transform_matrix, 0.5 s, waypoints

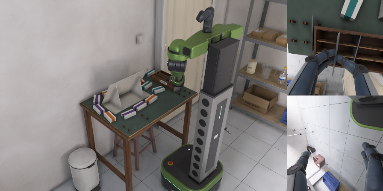R -98 -267 542, -64 -17 -75, 73 18 -66, 126, tips 0 -75 146, 12 74 147, -12 74 147. L 485 -223 928, -5 9 -99, 100 9 -5, 0, tips 0 8 144, 12 -5 146, -12 -6 146. Base. Camera -974 1473 2168, 62 -56 -55, -67 -74 0
right matrix: -0.246 0.732 -0.635 -0.098 0.969 0.179 -0.169 -0.267 -0.010 -0.657 -0.753 0.542; gripper: 0.126; thumb: 0.000 -0.075 0.146; index: 0.012 0.074 0.147; middle: -0.012 0.074 0.147
left matrix: -0.082 0.995 -0.053 0.485 0.992 0.086 0.088 -0.223 0.092 -0.045 -0.995 0.928; gripper: 0.000; thumb: 0.000 0.008 0.144; index: 0.012 -0.005 0.146; middle: -0.012 -0.006 0.146
base: 0.000 0.000 0.000

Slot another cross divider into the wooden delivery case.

right matrix: -0.246 0.732 -0.635 -0.098 0.969 0.179 -0.170 -0.267 -0.011 -0.657 -0.754 0.542
left matrix: -0.082 0.995 -0.050 0.484 0.996 0.083 0.015 -0.219 0.019 -0.049 -0.999 0.913; thumb: 0.000 -0.015 0.131; index: 0.012 0.015 0.135; middle: -0.012 0.013 0.135
